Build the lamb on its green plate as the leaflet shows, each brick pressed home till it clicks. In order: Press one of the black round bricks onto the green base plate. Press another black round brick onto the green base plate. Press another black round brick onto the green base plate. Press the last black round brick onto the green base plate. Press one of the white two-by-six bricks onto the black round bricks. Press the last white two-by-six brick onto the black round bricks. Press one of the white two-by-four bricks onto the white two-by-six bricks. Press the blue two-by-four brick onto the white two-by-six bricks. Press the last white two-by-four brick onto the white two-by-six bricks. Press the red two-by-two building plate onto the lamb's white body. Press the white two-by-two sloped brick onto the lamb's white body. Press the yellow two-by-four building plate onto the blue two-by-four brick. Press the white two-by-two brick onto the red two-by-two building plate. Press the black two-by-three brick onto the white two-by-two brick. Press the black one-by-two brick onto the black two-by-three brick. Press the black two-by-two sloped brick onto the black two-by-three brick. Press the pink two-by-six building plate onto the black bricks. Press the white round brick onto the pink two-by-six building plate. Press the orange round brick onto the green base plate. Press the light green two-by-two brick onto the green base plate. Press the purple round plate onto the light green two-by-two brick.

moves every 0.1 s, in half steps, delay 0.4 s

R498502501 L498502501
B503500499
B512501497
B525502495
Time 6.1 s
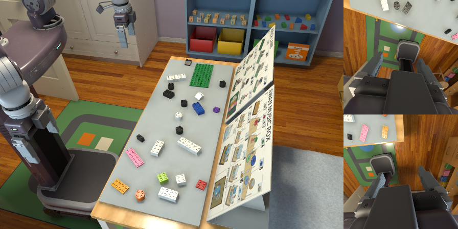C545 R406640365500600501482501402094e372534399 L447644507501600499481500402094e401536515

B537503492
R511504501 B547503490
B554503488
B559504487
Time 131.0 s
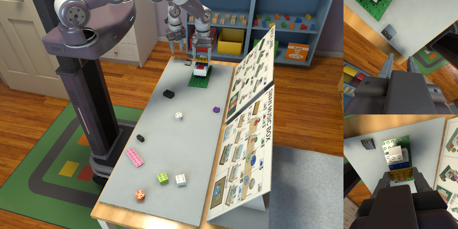C545 R526694540499600499596500473063e477596514 L497701573500600500405500468039e497575573

hold
L498502497
hold
L498500497
hold
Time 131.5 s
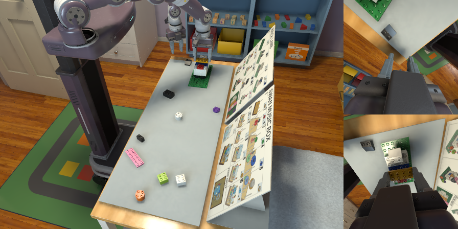C545 R527695541500600499596500473063e477598514 L496701573500600500405500468039e497575574

hold
R495508504502496499500
R492514506502494499500
R492516503
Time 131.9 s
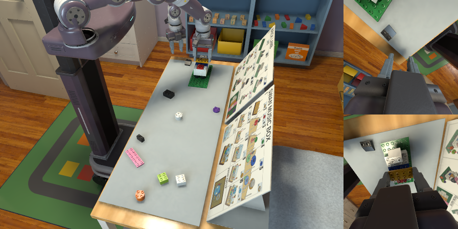C545 R527695540500600499596500473063e477598514 L496701573500600500405500468039e497575573

R494512499500498500500
R496508498
hold
R499502498
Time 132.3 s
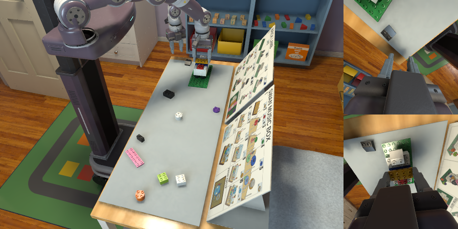C545 R526696541500600500597500475063e477599514 L496701573500600500405500468039e497575573

hold
hold
hold
hold
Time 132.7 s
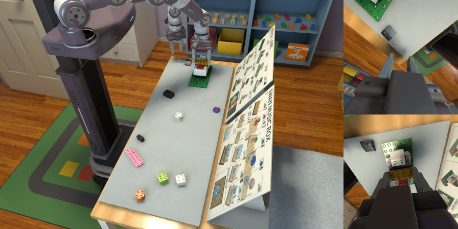C545 R526698541500600500597500476063e477600515 L496701573500600500405500468039e497575573

hold
R498500497
R496500495
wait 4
R497502500
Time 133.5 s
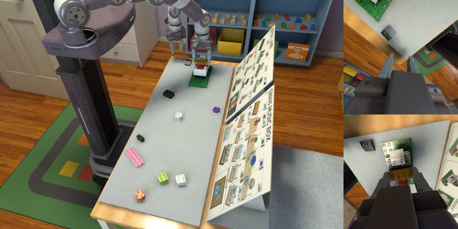C545 R526698541500600500597500476063e477600514 L496701573500600500405500468039e497575573

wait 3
R500504500
R501506502
R500506503
R497506502
R496504501
R494504499
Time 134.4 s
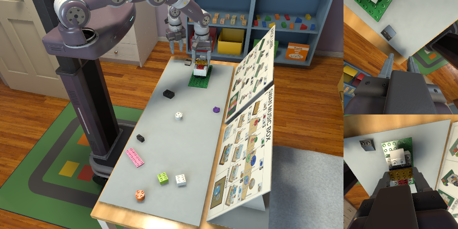C545 R526698541500600500597500476063e477600514 L496701573500600500405500468039e497575573

R496504498500500500500
hold
hold
R499506498500500500500
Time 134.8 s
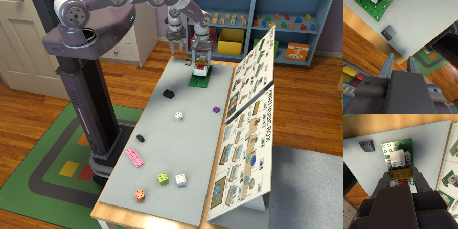C545 R526699541500600499597500476063e477601515 L496701573500600500405500469039e497575573

R499514498
R497524500
R497530500
R497532500
R496528498
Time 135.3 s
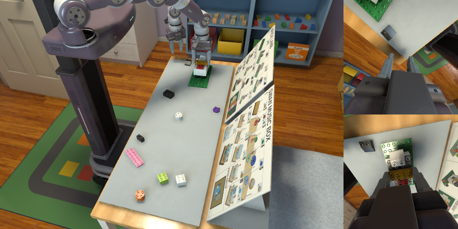C545 R526699541500600499597500475063e477601515 L496701573500600500405500468039e497575573

R498524497
R498514497
R498504497
R498500497
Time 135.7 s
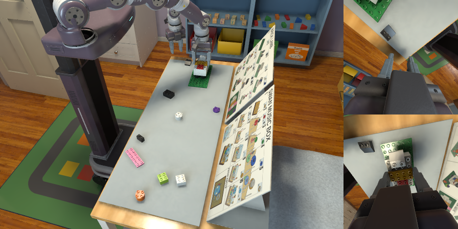C545 R526700542500600500597500475063e477603515 L496701573501600500405501469039e498575573

hold
hold
L496502498500500500500
hold
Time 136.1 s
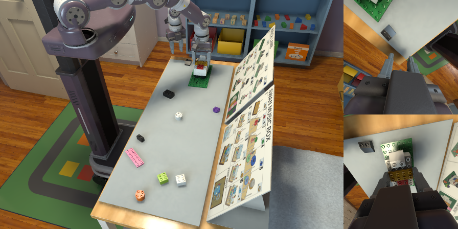C545 R526700542500600500597500475063e477603515 L497701573500600500405500468039e497575573

hold
R497500500500500500510
R497500500500500500509
hold
R499502498
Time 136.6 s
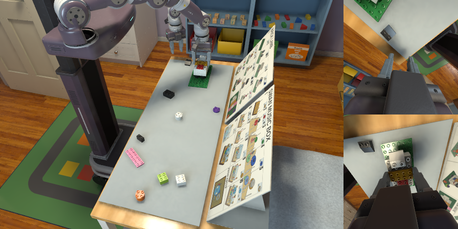C545 R526700541500600500597500475063e477602515 L496701573500600500405500468039e498575573

R499500498
R498482494
R495466484500502500500
R487460444500510500500
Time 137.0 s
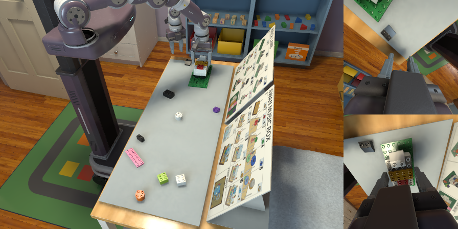C545 R526700541500600500597500475072e477602515 L496701573500600500405500468039e498575573

R479464400500516500500
R473476372500522500500
R471490361498526501500
R472500358498528501500 L499500498
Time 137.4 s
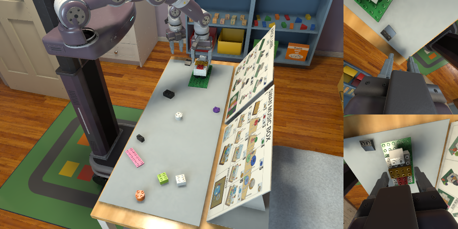C545 R525696540500600500597500475072e477597514 L496701573500600500405500468039e498575573

R471504356498528501500
R469506357500530503500
R471510356498532501500
R471512356498534501500
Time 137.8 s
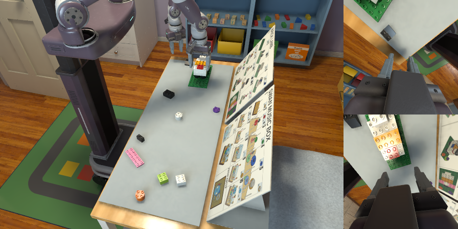C545 R521691516501600500592499461072e478582501 L496701573500600500405500469039e498575573

R471512356498534501500
R471514356498534501500
R471516356497534500500
R471518356497534500500
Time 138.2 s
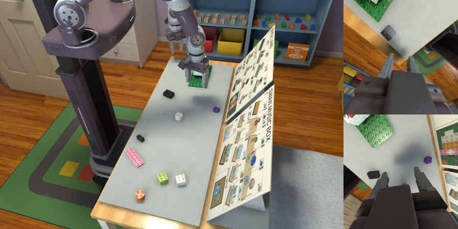C545 R516692486500600500581500442072e479577483 L496701573500600500405500469039e497575573

R471516356498534501500
R471518356498534501500
R473518357497532500500
R471520356497530500500
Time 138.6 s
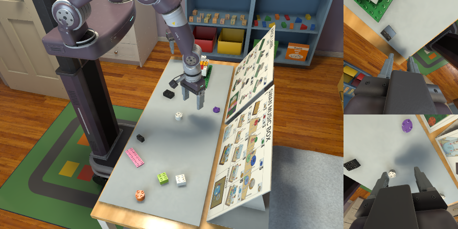C545 R510694456500600500564500424072e477577463 L496701573500600500405500468039e497575573

R472520358497530500500
R473522359497528500500
R473522362497526500500
R475520378497522500500
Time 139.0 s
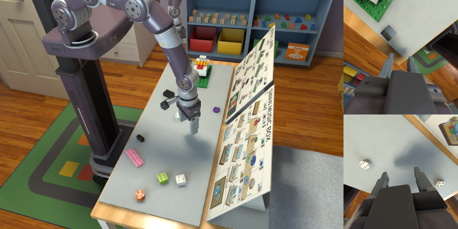C545 R505698426500600501544501410072e472582443 L496701573500600500405500468039e497575573

R478516399497516500500
R484514429497510500500
R490510457
R495506481497502500500
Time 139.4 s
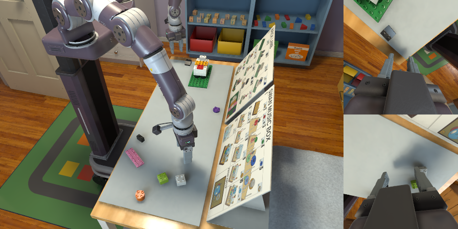C545 R499702394500600501524501403072e463597424 L496701573500600500405500468039e497575573

hold
hold
hold
hold
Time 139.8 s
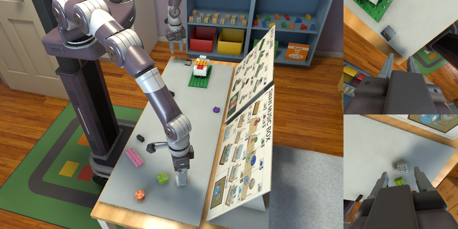C545 R496704381500600500518500402072e460603420 L496701573500600500405500468039e497575573

hold
R501500502
hold
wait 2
R498502501500500500474
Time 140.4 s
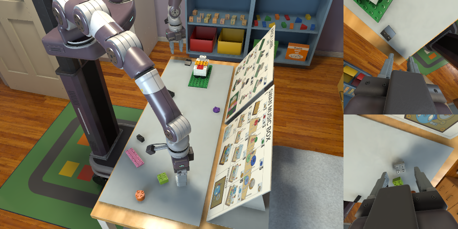C545 R496705380500600500517500402072e460604420 L496701573500600500405500468039e497575573

hold
hold
hold
R500504503
